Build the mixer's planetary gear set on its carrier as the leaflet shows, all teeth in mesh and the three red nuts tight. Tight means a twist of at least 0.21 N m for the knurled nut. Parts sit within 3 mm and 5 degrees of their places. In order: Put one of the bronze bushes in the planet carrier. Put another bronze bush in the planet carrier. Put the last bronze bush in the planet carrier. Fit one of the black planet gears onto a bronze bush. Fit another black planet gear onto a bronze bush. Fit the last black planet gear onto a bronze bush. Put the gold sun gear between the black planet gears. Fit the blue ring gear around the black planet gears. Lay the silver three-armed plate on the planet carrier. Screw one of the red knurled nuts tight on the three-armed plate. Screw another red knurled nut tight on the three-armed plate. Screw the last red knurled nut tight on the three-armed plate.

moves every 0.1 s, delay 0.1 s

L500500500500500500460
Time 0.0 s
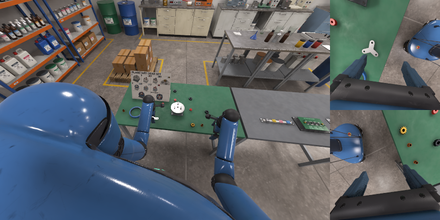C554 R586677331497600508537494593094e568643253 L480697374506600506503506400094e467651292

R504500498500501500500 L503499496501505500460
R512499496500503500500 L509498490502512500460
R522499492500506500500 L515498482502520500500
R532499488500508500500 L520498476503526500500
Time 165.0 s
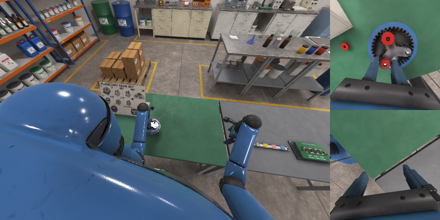C554 R610677322498600508555494583094e576643250 L468702357500600500579500439034e465653278

L500500500501483500500
hold
L500500499500499500500
L500499499499500500488
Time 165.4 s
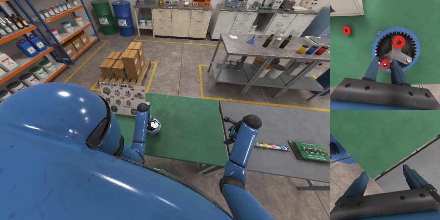C554 R610677322498600508555494583094e576643250 L468701357500600500594500465034e465653277

hold
hold
hold
hold
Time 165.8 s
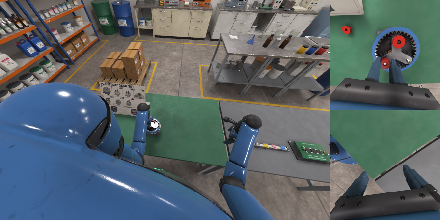C554 R610677322498600508555494583094e576643250 L468701356500600499594500465026e465653277

hold
L500500500501523500495
L500500500501547500500
L500500500500555500500
L500500500500555500500
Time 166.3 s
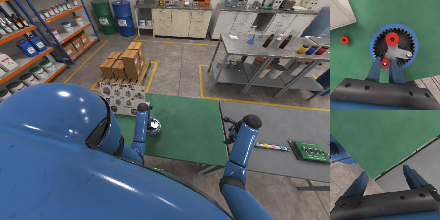C554 R610677322498600508555494583094e576643250 L468701356500600500576500435026e465653277

L500500500500555500500
L500500500500555500500
L500500500500555500500
L500500500500555500500
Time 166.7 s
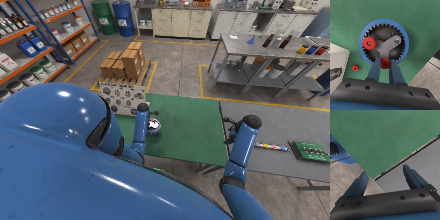C554 R610677322498600508555494583094e576643250 L468701356500600500503500400026e465653277

L500500500500555500500
L500500500500555500500
L500500500500556500500
L500500500500555500500
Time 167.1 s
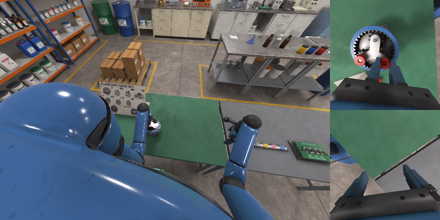C554 R610677322498600508555494583094e576643250 L468701356500600500428500431026e465653277

L500500500500555500500
L500500500500555500500
L500500500500555500500
L500500500500555500500
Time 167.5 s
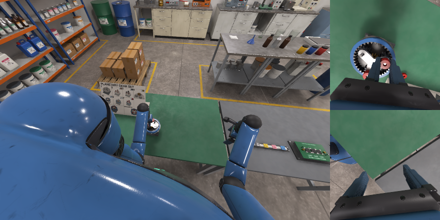C554 R610677322498600508555494583094e576643250 L468701356500600500400500507026e465653277

L500500500500556500500
L500499500500555500500
L500499500500555500500
L500499500500556500500
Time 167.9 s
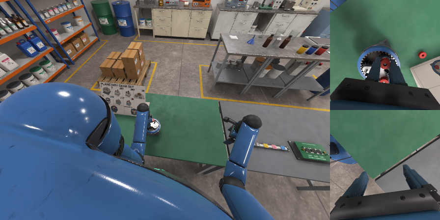C554 R610677322498600508555494583094e576643250 L468701356500600500438500579026e465653277

L500499500500555500500
L500499500500555500500
L500499500500555500500
L500499500500555500500
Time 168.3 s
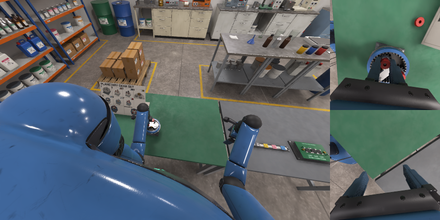C554 R610677322498600508555494583094e576643250 L468702356500600500517500598026e465653277

L500499500500556500500
L500499500500554500500
L500499500500543500500
L500499500500531500514
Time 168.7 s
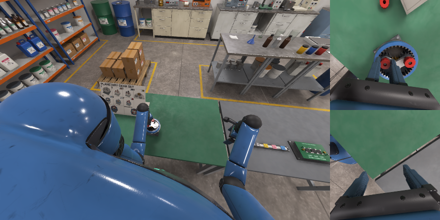C554 R610677322498600508555494583094e576643250 L468702356500600500584500554026e465653277

L500499500500517500508
L500499500500506500500
hold
L500500500500496500500
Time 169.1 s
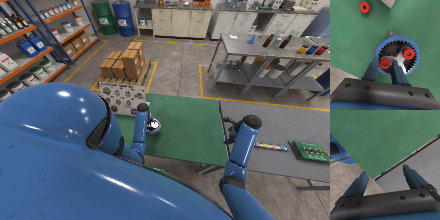C554 R610677322498600508555494583094e576643250 L468701356500600500596500526034e465653277

L500500500500477500500
L500500500500457500500
L500500500500448500500
L500500500500447500500
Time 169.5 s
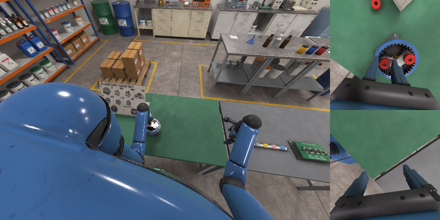C554 R610677322498600508555494583094e576643250 L468701357500600500582500557034e465653277

L500500499500447500500
L500499499500446500500
L500499500500446500500
L500500500500447500500
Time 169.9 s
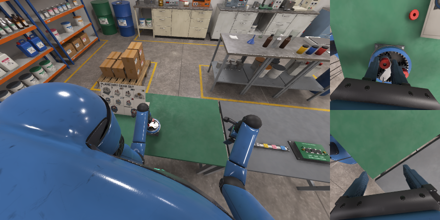C554 R610677322498600508555494583094e576643250 L468701356500600500515500599034e465653277

L500500500500446500500
L500500500500446500500
L500500500500447500500
L500500499500447500500
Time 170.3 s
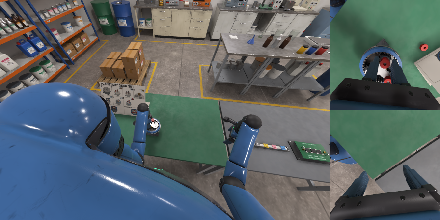C554 R610677322498600508555494583094e576643250 L469701357500600501439499579034e465653277

L500499499500446499500
L500499500500446499500
L499500500500447500500
L500500500500447500500
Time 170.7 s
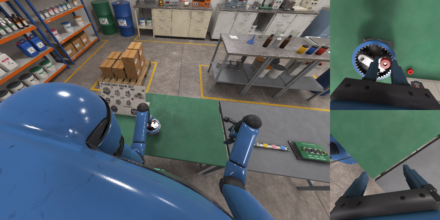C554 R610677322498600508555494583094e576643250 L469701357500600500400500509034e465653277

L500500500500446500500
L500500500500449500500
L500500500500463500500
L500499500500479500500
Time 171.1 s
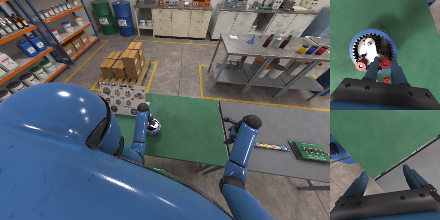C554 R610677322498600508555494583094e576643250 L468702357500600500428500430034e465653277

L500499500500491500500
hold
hold
L500500500500500500482
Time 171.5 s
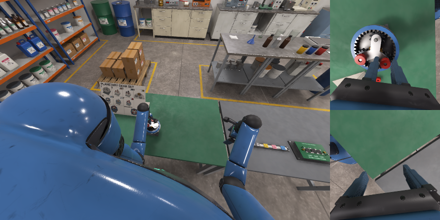C554 R610677322498600508555494583094e576643250 L468701357500600500438500422034e465653277

hold
hold
hold
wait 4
L500500500500522499500
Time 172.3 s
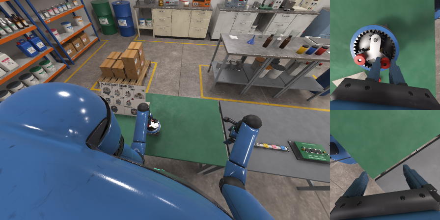C554 R610677322498600508555494583094e576643250 L468701357499600500438499422026e465653278

L500500500500544499500
L500500500500551499500
L500499500500551499500
L500499500500552499500
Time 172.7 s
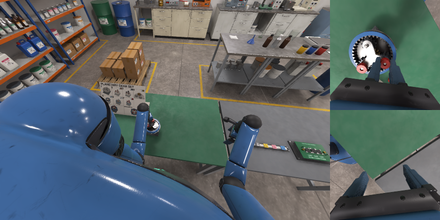C554 R610677322498600508555494583094e576643250 L468701356500600500407499463026e465653277

L500499500500552500500
L500499500500552500500
L500499500500552500500
L500499500500552500500
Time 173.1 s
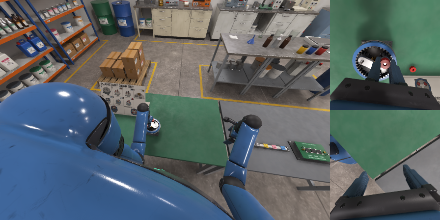C554 R610677322498600508555494583094e576643250 L468702356500600500408500540026e465653277

L500499500500551500500
L500499500500552500500
L500499500500552500500
L500499500500552500500
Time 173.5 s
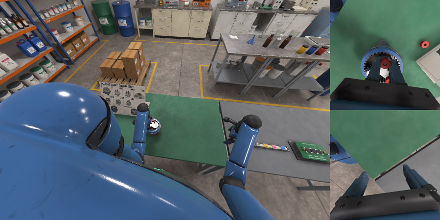C554 R610677322498600508555494583094e576643250 L468702356500600500463500593026e465653277

L500499500500550500500
L500499500500544500500
L500499500500537500500
L500499500500530500500
